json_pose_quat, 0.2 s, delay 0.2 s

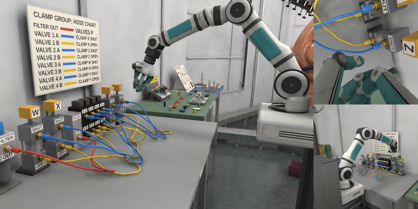R 762 -19 203, 39 7 -92, 39 -92 10, 30, tips 0 -18 146, -20 6 93, 19 27 147, -11 15 147, 13 4 124. Base. Camera 160 1069 393, 40 -89 -22, -91 -41 1
{"arm": {"position": [0.762, -0.019, 0.203], "rotation": [0.008, 0.959, 0.203, 0.199], "gripper": 0.030, "thumb": [0.000, -0.018, 0.146], "index": [-0.020, 0.006, 0.093], "middle": [0.019, 0.027, 0.147], "ring": [-0.011, 0.015, 0.147], "little": [0.013, 0.004, 0.124]}, "base": [0.000, 0.000, 0.000]}

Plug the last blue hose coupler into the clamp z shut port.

{"arm": {"position": [0.736, -0.021, 0.228], "rotation": [0.007, 0.959, 0.203, 0.197], "middle": [0.020, 0.026, 0.147], "ring": [-0.011, 0.014, 0.147], "little": [0.013, 0.005, 0.122]}}
